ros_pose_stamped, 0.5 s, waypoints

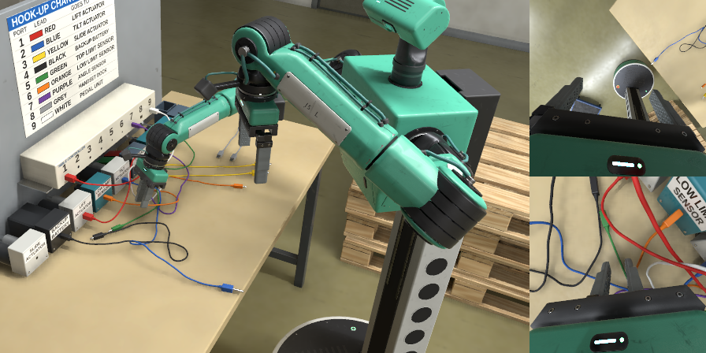R 654 -314 862, 32 13 -94, 38 -93 0, 24. L 505 319 1404, 0 0 -100, 0 -100 0, 110. Base. Camera 753 1182 1968, -25 -79 -56, -96 25 8
right_pose: {position: {x: 0.6545, y: -0.3135, z: 0.8623}, orientation: {x: -0.966, y: -0.190, z: -0.172, w: 0.032}}
right_gripper: {position: 0.0238}
left_pose: {position: {x: 0.5048, y: 0.3186, z: 1.4037}, orientation: {x: 1.000, y: 0.000, z: -0.001, w: 0.001}}
left_gripper: {position: 0.1100}
base: {forward: 0.0000, left: 0.0000, turn_left: 0.000}

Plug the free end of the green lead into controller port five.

right_pose: {position: {x: 0.6540, y: -0.3072, z: 0.8563}, orientation: {x: -0.959, y: -0.229, z: -0.162, w: 0.040}}
left_pose: {position: {x: 0.5049, y: 0.3186, z: 1.4036}, orientation: {x: 1.000, y: 0.000, z: -0.001, w: 0.001}}
